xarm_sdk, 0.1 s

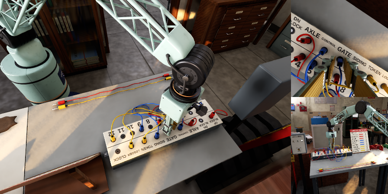R 601 -762 105, 0 0 -100, -91 -41 0, 27. Base. Camera 365 -995 700, 26 56 -79, 93 -37 5
arm.set_servo_cartesian([600.7, -762.3, 105.3, -180.0, 0.2, -66.1])
arm.set_gripper_position(129)
base.move(0.0, 0.0, 0.0)

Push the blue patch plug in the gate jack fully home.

arm.set_servo_cartesian([600.3, -761.7, 103.0, -179.9, 0.0, -66.0])
